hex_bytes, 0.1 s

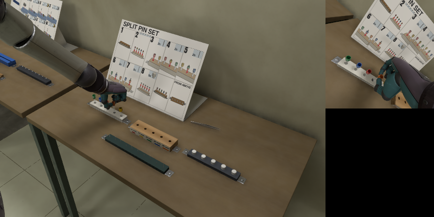R -184 674 895, 3 100 4, 59 -5 81, 2, tips 18 34 106, 19 57 107, 7 44 69, -10 40 61, -21 39 55. Base. Camera 725, 0 61 79, 100 0 0

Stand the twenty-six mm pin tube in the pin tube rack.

7707FE768800800800FF88008008008008008008008017E78018067EF800800800800800800
